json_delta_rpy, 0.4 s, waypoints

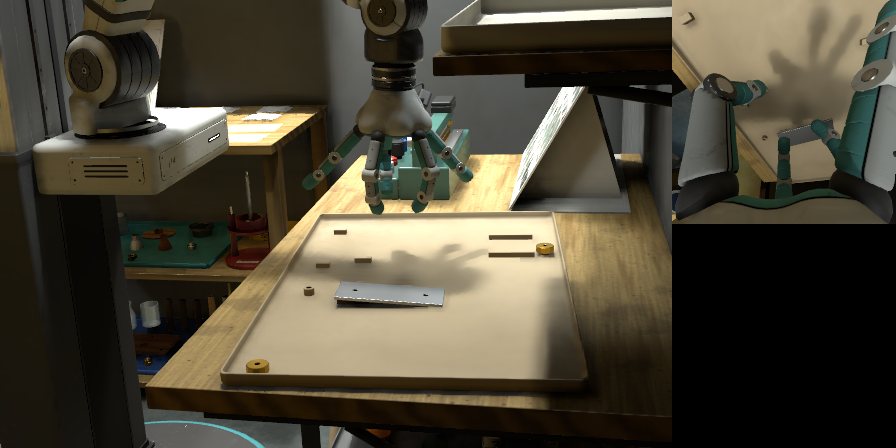R 527 -134 105, -5 0 -100, 35 -94 -2, 76, tips 0 -46 147, 113 -37 129, 27 37 147, -27 37 147, -112 -36 130. Base. Camera 762 -1355 438, -24 93 -29, 97 23 -6

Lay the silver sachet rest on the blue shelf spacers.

{"arm": {"position": {"x": 18.7, "y": -126.5, "z": -29.0}, "rotation": {"roll": -1.6, "pitch": 0.9, "yaw": -15.1}, "thumb": {"thumb_x": 0.0, "thumb_y": -0.1, "thumb_z": 0.0}, "index": {"index_x": 0.0, "index_y": 0.1, "index_z": 0.1}, "middle": {"middle_x": 0.5, "middle_y": -0.1, "middle_z": -0.1}, "ring": {"ring_x": 0.4, "ring_y": -0.1, "ring_z": -0.1}, "little": {"little_x": -1.9, "little_y": -0.5, "little_z": -1.9}}}
